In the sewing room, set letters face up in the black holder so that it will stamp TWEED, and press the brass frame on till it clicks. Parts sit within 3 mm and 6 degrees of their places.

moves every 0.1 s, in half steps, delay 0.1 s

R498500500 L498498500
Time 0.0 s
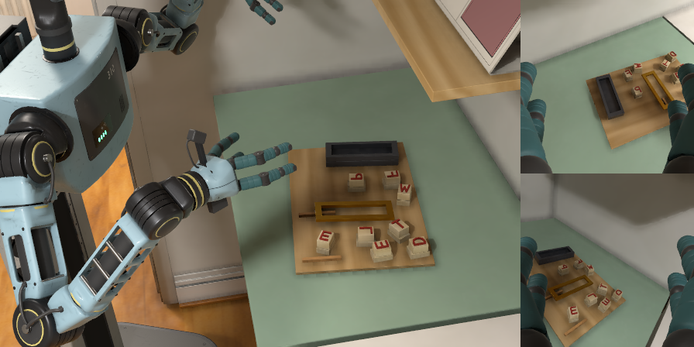C537 R480693517572507569568473432111t519434631i519566631m481566631r481434631e387743476 L494684643581550469464500407112t519566631i519434631m481434631r481566631e424722690

B502496494
B507486480
B513473462
R499502484 B518462448
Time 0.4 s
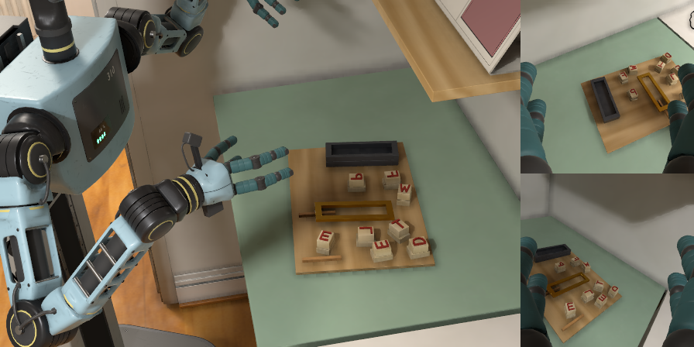C537 R479692512575507566565473429111t519434631i519566631m481566631r481434631e385743473 L497684637580550465461499408112t519566631i519434631m481434631r481566631e428722687

B520457440
L498498492 B520457440
B518462447
B513472461
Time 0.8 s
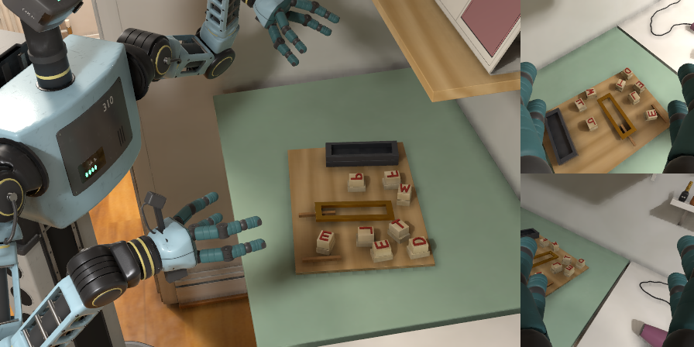C537 R469693472585507553552474419111t519434631i519566631m481566631r481434631e370743455 L508684593572550453446500416112t519566631i519434631m481434631r481566631e448721659

B507486479
hold
hold
hold
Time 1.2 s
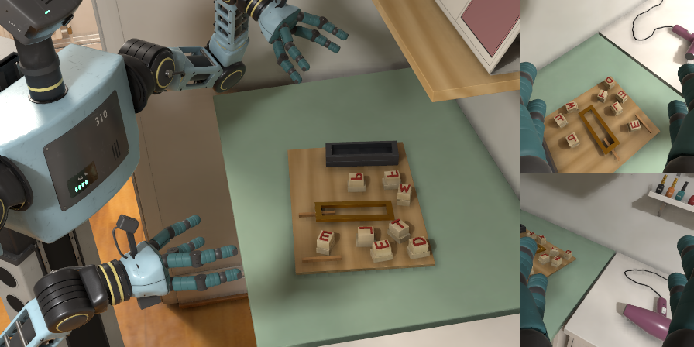C537 R463692463587507548548473416111t519434631i519566631m481566631r481434631e363743447 L509683581570550449441500419112t519566631i519434631m481434631r481566631e455722644

hold
hold
hold
hold
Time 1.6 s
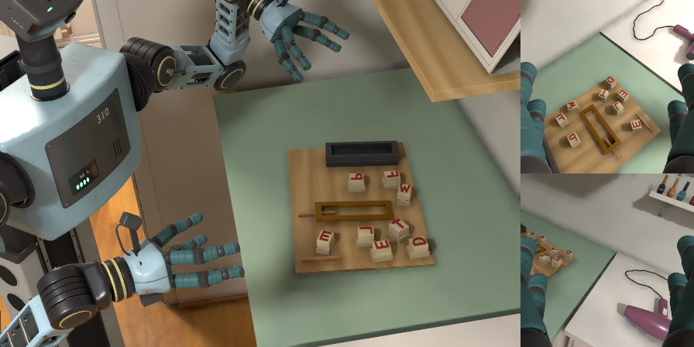C537 R464693463587507548548473416111t519434631i519566631m481566631r481434631e363743447 L510684581570550449441500419112t519566631i519434631m481434631r481566631e455722645

hold
L508514494502504500500t500492500i500508500m500508500r500492500
L519530483502510502500t500488500i500512500m500512500r500488500
L533550469504518502500t500489500i500512500m500512500r500488500
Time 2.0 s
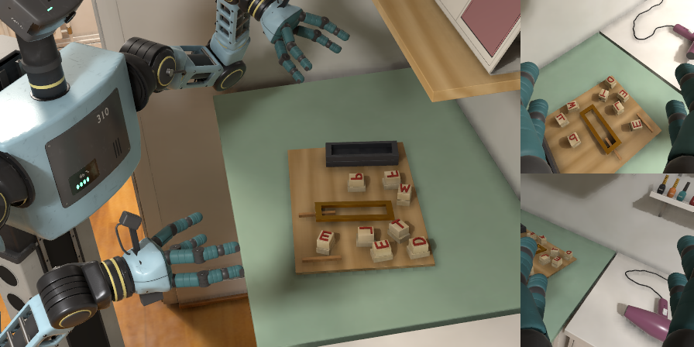C537 R464692463587507548548473416111t519434631i519566631m481566631r481434631e363743447 L510685581569550448440500420107t519561631i519438631m481438631r481562631e455722645

L545568460506524504500t500489500i500511500m500511500r500489500
L560590450510530504500t500489500i500511500m500511500r500489500
L570606442510536506500t500489500i500511500m500511500r500489500
L576618435512538506500t500489500i500511500m500511500r500489500
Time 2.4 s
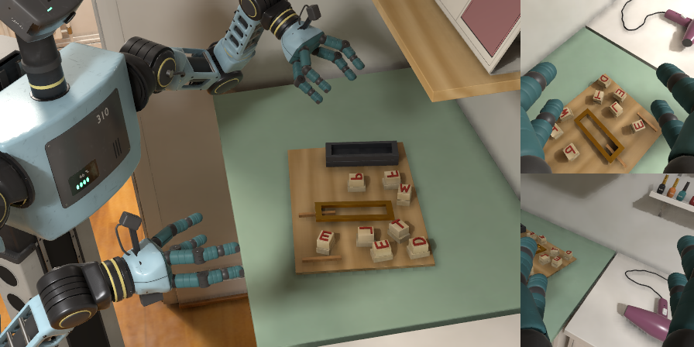C537 R464692463587507548548473416111t519434631i519566631m481566631r481434631e363743447 L518697574560554441430501429078t519546631i519452631m481452631r481548631e453724644

L580624431512540506500t500489500i500511500m500511500r500489500
L583626429512542506500t500489500i500511500m500511500r500489500
L582628431510540506500t500495500i500511500m500511500r500489500
L584630435510538504500t500495500i500505500m500505500r500495500
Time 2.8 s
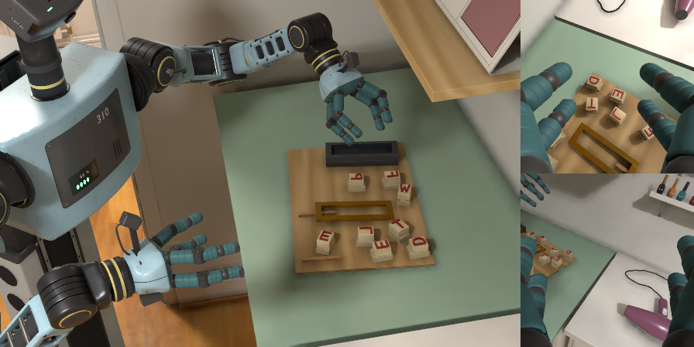C537 R464693463588507548548473416111t519434631i519566631m481566631r481434631e363743447 L532717561542561433415501448052t519533631i519465632m481465632r481535632e457721644

L582632437510536504500t500499499
L580630437510536504500t500493498i500508498m500508498r500492498
L572626436510534504500t500499500i500501500m500501500r500499500
L560612440508528502500t500495500i500508499m500508499r500492499
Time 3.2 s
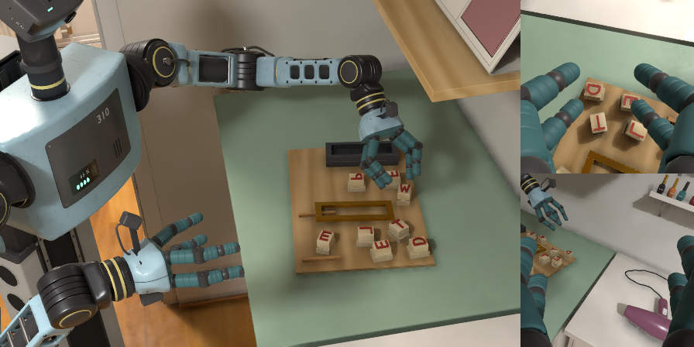C537 R464693463588507548548473416111t519434631i519566631m481566631r481434631e363743447 L544736553527566430406500465044t519529630i519470631m481470631r481530631e469721634

L548598450508522500500t500502501i500499500m500499500r500502500
L533578461506516500500i500498500m500498500r500502500
L523560475
L510536486
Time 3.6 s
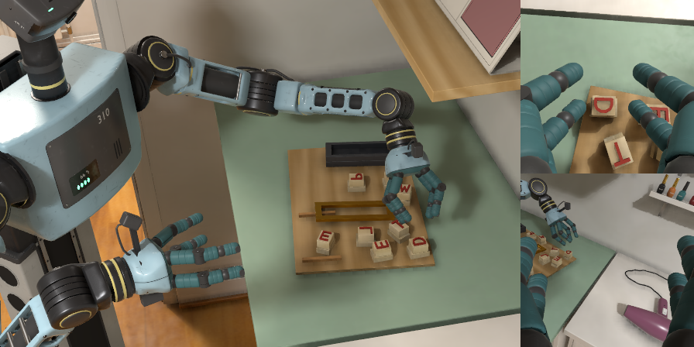C537 R464693463587507548548473416111t519434631i519566631m481566631r481434631e363743447 L554755543514569429402499480041t519529631i519472631m481472631r481529631e477725617

L504518494
hold
hold
L498498500
hold
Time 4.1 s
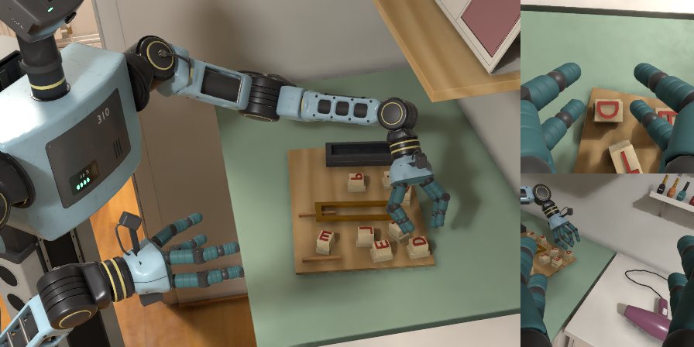C537 R464693463587507548548473416111t519434631i519566631m481566631r481434631e363743447 L555759542514570429402500481043t519530631i519471631m481471631r481529631e478726613

hold
hold
L496496502
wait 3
L498514498
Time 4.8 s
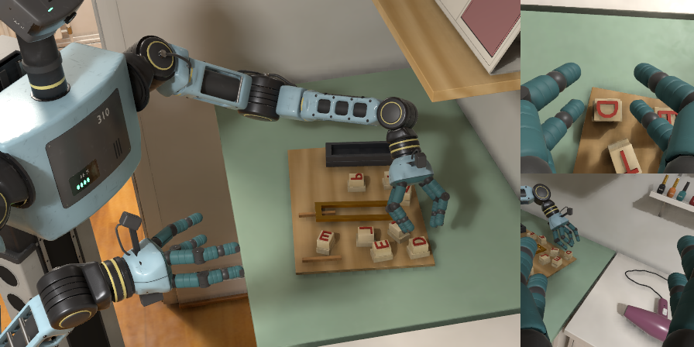C537 R464693463587507548548473416111t519434631i519566631m481566631r481434631e363743447 L555759542514570429402500480043t519530631i519471631m481471631r481529631e478726614

L498532498
L498546498
L498548498t500499500i500501500m500501500r500499500
L496542498t500495499i500507499m500507499r500493499
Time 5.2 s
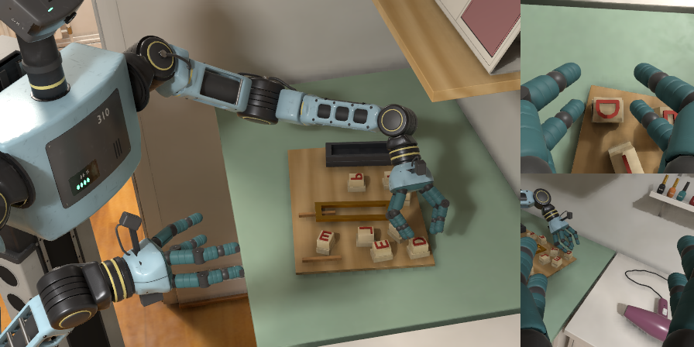C537 R464693463587507548548473416111t519434631i519566631m481566631r481434631e363743447 L555764542514569429402500481043t519530631i519471631m481471631r481529631e477727613

L496532500t500495500i500504500m500504500r500496500
L496520500t500488500i500511500m500511500r500489500
L498512502t500489501i500511501m500511501r500489501
L498506500t500498500i500503500m500503500r500497500
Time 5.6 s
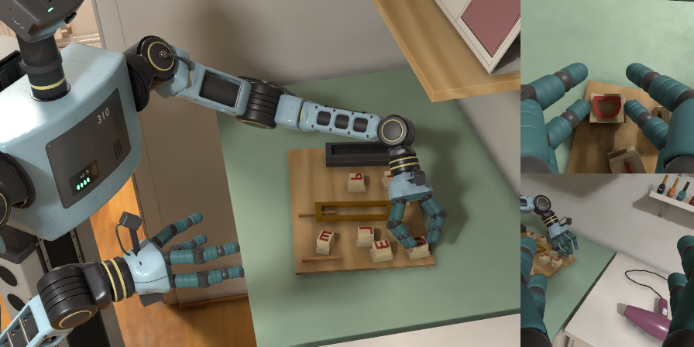C537 R464693463587507548548473416111t519434631i519566631m481566631r481434631e363743447 L555769542514569429402500481026t519520631i519478631m481477631r481523631e477729611

L498504500t500497498i500507497m500510496r500490496
Lt500493495i500514493m500519492r500481492
Lt500489494i500518491m500523490r500477490
Li500513494
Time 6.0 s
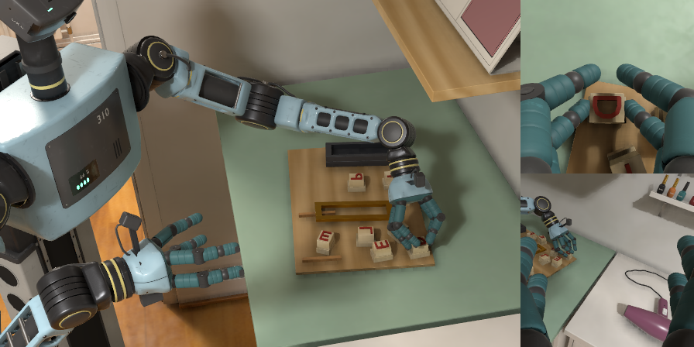C537 R464693463587507548548473416111t519434631i519566631m481566631r481434631e363743447 L555770542514569429402500481007t519513628i519490627m481479631r481521631e477729611

Lt500497499i500506498
Li500502499
Li500502499
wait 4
L498482502
L498462502
L498434504
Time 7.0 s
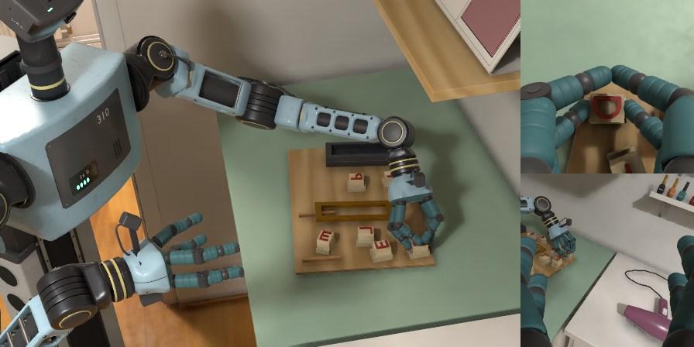C537 R464693463587507548548473416111t519434631i519566631m481566631r481434631e363743447 L555770542514570429402500480000t519509626i519496624m481479631r481521631e477729611

L494418512500496500500
L482418547500478500500
L467430587500460500500
L452454624500442500500
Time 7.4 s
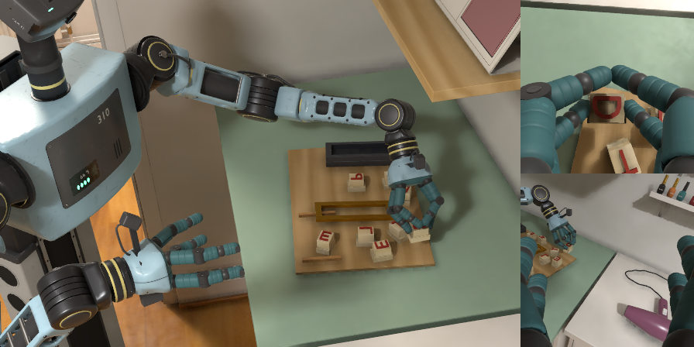C537 R464693463587507548548473416111t519434631i519566631m481566631r481434631e363743447 L554758544517570430403500477000t519509626i519496624m481479631r481521631e476727616

L441474642498434500500
L437488644498432500500e385466630
L437492640498432502500e375492594
L439496642500430502500e366526557
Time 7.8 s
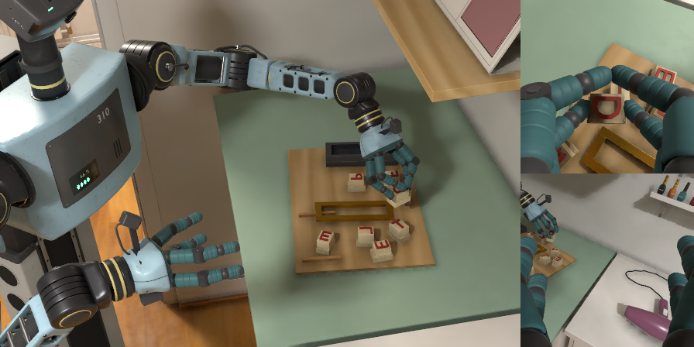C537 R464692463587507548548473417111t519434631i519566631m481566631r481434631e363743447 L546752566540569440417500444000t519509627i519496624m481479631r481521631e461721641

L441496652502428500500
L440498660502424500500
L440498664502424500500
L440500660502424502500
